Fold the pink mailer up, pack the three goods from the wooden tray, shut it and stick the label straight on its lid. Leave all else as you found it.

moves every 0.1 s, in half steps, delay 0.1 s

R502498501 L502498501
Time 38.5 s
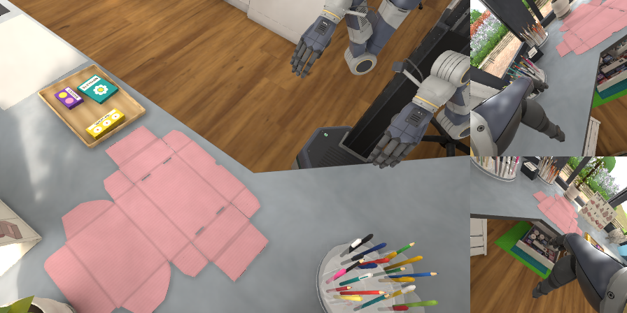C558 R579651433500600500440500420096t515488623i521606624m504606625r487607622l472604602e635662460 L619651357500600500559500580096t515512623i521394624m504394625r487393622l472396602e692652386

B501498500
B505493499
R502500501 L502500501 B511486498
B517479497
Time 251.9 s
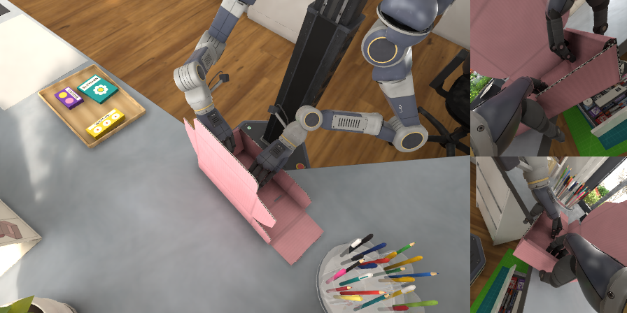C558 R511688373506600493567491426040t515524624i521580625m504579626r487576621l472568609e498669464 L542700356484598484570522567096t515513623i521394624m504392625r488394621l472397603e647658375

Rt500503500
Rt500503500
Rt500503500 Lm500511502
Rt500503500
Rt500503500
Rt499503500
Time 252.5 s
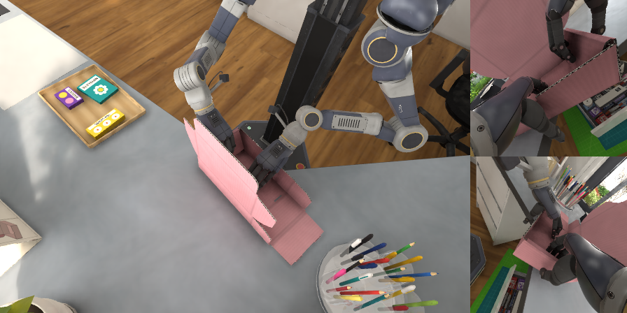C558 R510688373506600493567491426036t516528624i521580625m504579626r487576621l473569609e498669464 L541700356484598484570522567096t515513623i521394624m504393625r488394621l472397603e647658375

Rt499503500 Lm500511502
Rt500503500
Lm500512502
Rt500502500
Rt500503500
hold
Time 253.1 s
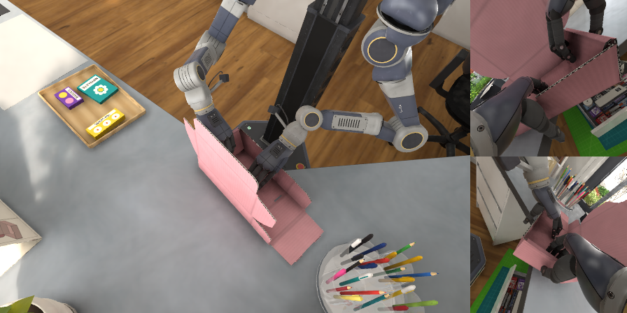C558 R510688373506600493567491426030t515534624i521580625m504579626r487576621l473569609e498669464 L541700356484598484570522567096t515513623i521394624m504393625r488394621l472397603e647658375

Rt500503500
Rt500502499i500497500m500498500l500506500
Rt501514495i500491499m500495499r500498500 Lm500513502
Rt503524489i500485498m500491498r500496499 Lt501499500
Rt503526488i499485498m500491498r500495499
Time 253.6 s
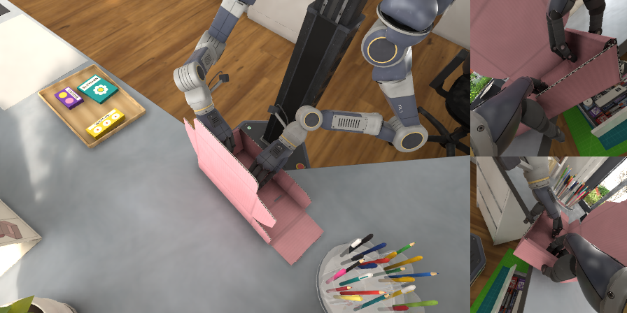C558 R510689374506600494567491426018t516540622i521573625m504574625r487573621l473575609e498669464 L541700356484598484570522567096t515512623i521394624m503393625r488394621l472397603e647658375

Rt503525489i499487498m500492498l500499500 Lt501500500m500513503
R503496497500500500500i499488497r500497500 Lt500501500
Rm500494498
Rt502522490i500488497l500499500
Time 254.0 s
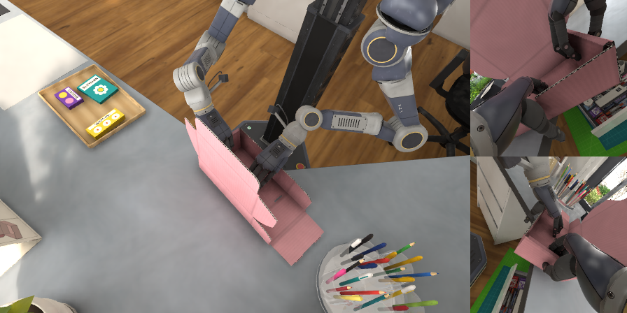C558 R510689374506600494567492426015t516541622i521571625m504572624r487571621l473574609e498669464 L541699356484597484570522568096t515513623i521394624m503393626r488394621l472397603e647658375

Rr500497500l500499500
Rm501494499 Lm501513502
Rl500499500
Rr500497499l500499500 Lm502512502
hold
Rl500499500
Rl500498500
hold
Rl500499500 Lm501513501
Rl500501500
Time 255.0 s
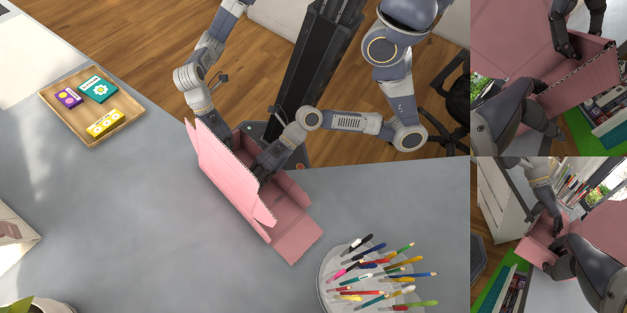C558 R510689374506600494567492426015t516541622i521571625m504571625r487571621l473571609e498669464 L541700356484597484570522568096t515512623i521394624m504394625r488394621l472397603e647658375

R503496500 L504516505
R500496503m500495499 L505518503
R500494503
R498494504t501522490i499488497m500494498r501497499l500498500
R495496504m500493498
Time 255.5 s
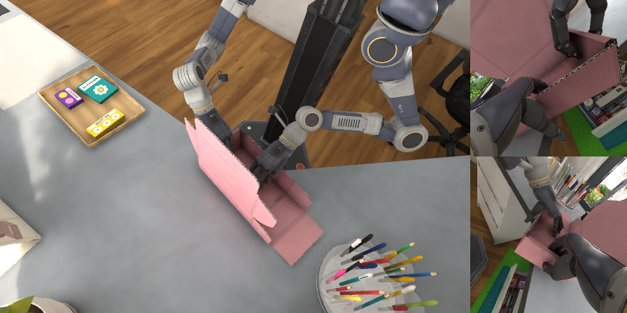C558 R510689374506600494567492426014t516542622i521571625m504572625r487571621l473571609e498669464 L542700356484597484570523568096t515512623i521394624m504393625r488394621l472397603e647658375

R495496504i500487497 Lm501513503
Ri500486497
hold
hold
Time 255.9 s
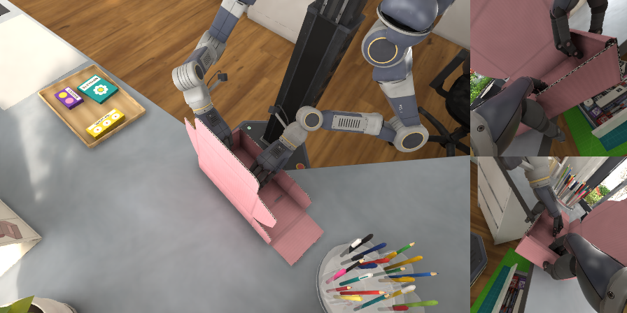C558 R509689374506600494567491426013t516544622i521571625m504572625r488571621l472570609e498669464 L542700356484597484570523567096t515512623i521394624m505393625r488394621l472397603e647658375

hold
Lm500513503
hold
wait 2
R495498504496500495500
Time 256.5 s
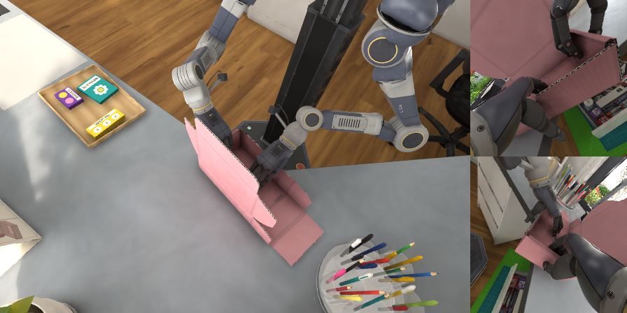C558 R509689375506600494567491426013t516544622i521571625m504572625r488571621l472570609e498669464 L542700356484597484570523567096t515512623i521394624m504393625r488394621l472397603e647658375

R495498507491500492500 Lm500513502
R495498507489502491500t501519491i499485496m500492498r500496499l500499500
R495498504489502491500
R495498504491500492500
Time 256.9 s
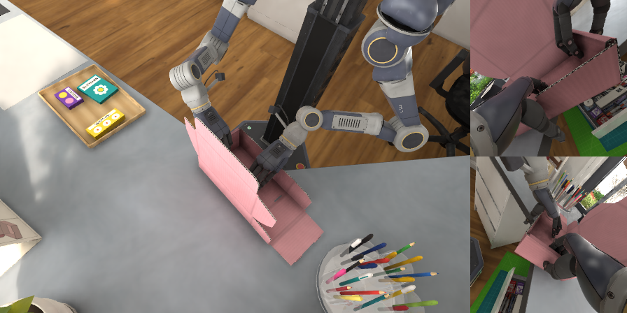C558 R509689375512599488566483427011t515544622i521571625m504571625r488571621l472570609e502671467 L542700356484597484570523567096t515512623i521394624m504394625r488394621l472397603e647658375

R494498505491500492500
R494496505489502491500t501518492i500486496m501492498r500495499l501497500 Lm499513502
R492496507489502491500
hold
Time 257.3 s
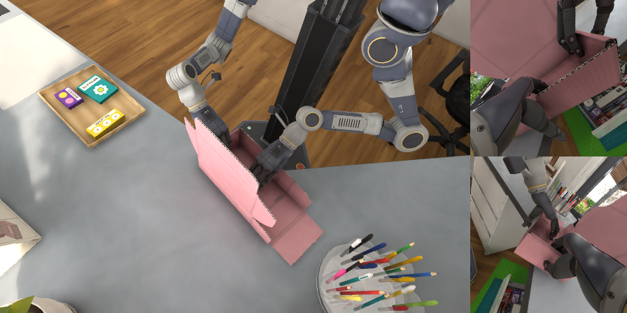C558 R509689375518596481565474428008t515546622i521569625m504569625r487570621l472570609e506672469 L541700356484597484570523567096t515512623i521394624m504394625r488394621l472397603e647658375

Rr500498500 L505518503
Ri500489497r500498500l500496499
hold
Rt501516493
Ri499489497r501497500
hold
Ri499488496m500494498l501496500
Rr500496499
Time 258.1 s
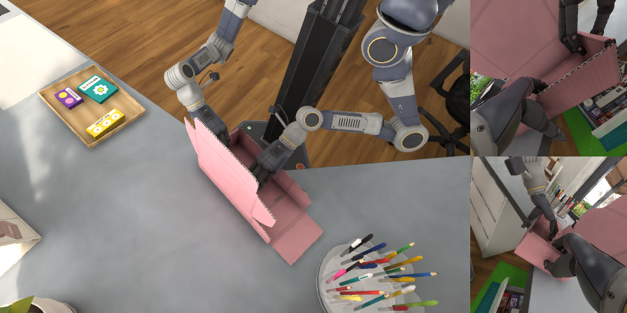C558 R509689376519596480565472429004t515547622i521567624m505567624r488568621l472570609e506672469 L541700356484597484570523567096t515512623i521394624m504394625r488394621l472397603e647658375

R498496501503502503500
R498496501509502508500
R500498500513500512500
R500498500513500512500
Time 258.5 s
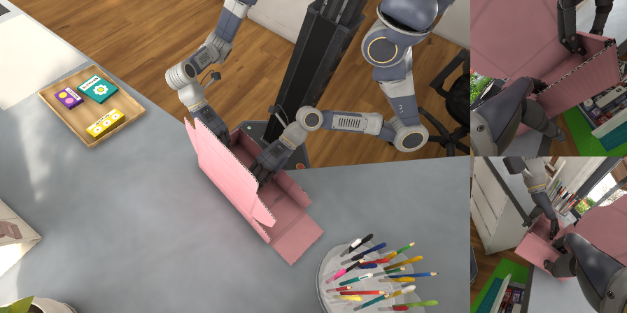C558 R509689376513598487567482428004t515547622i520566624m505567624r488567621l473568609e503671467 L541700356484597484570523567096t515512623i521394624m504393625r488394621l472397603e647658375

R500500500513502512500
R499502498513502512500
R497502500512502511500
R497502500509502511500
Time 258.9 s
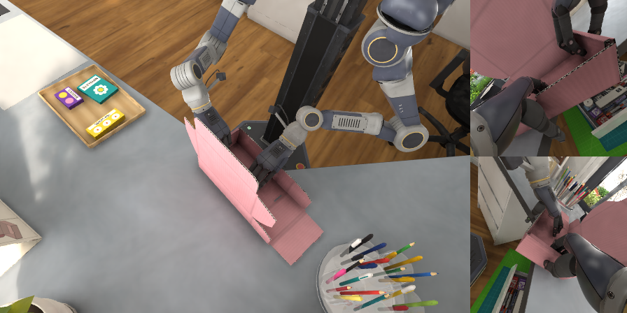C558 R509689375505600495567493426004t515547622i520566624m505567624r488567621l473567609e498669464 L541700356484597484570523567096t515512623i521394624m504393625r488394621l472397603e647658375

Re486494496
R496504501
hold
Ri500488497r500497499l500498500
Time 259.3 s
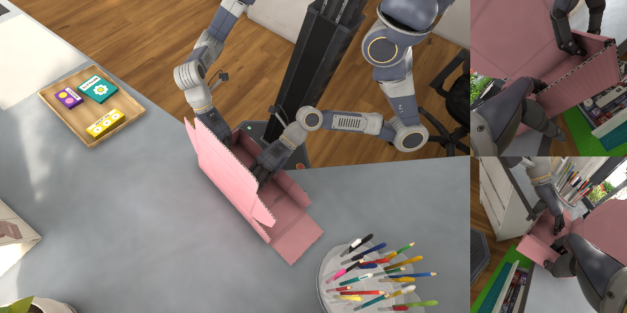C558 R509689375503600496567495426004t515547622i521566624m505566624r488566621l473566609e497668464 L541700356484597484571523567096t515512623i521394624m504393625r488394621l472397603e647658375

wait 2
R496508501504500502500 Lm500514503
R496510501505500503500
R496512501505502503500
R496516501507502505500
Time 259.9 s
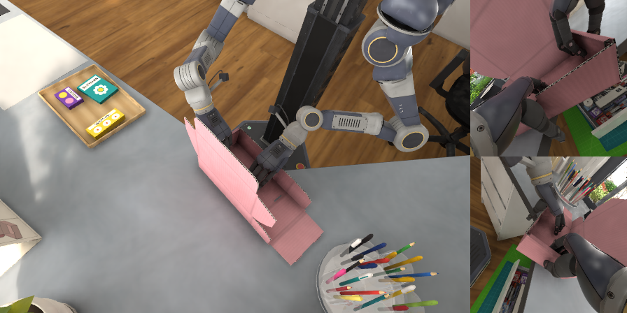C558 R509689375501600498567498426004t515547622i521566624m505566624r488566621l473566609e496668463 L542700356484597484570523567096t515512623i521394624m504393625r488394621l472397603e647658375

R496518501 Lm499515502
R496518501505502503500
R494518502505502503500t504523488m500494499r500498500
Lm499516502
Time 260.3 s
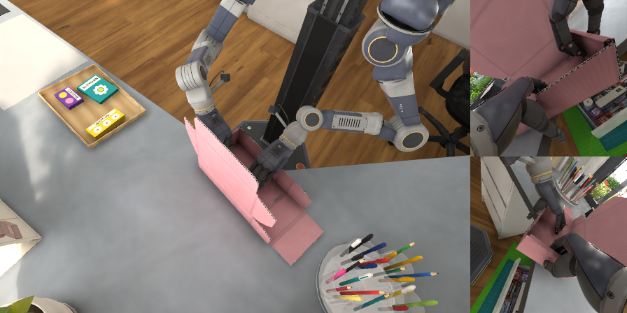C558 R509689375500600500567500426004t516548622i521566624m505567624r487567621l473566609e495668462 L542700356484597484571523567096t515512623i521394624m504393625r488394621l472397603e647658375

hold
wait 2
L503488500506498495500
L503458500505498496500m500516502e494508508
L501438502498500501500m500505500
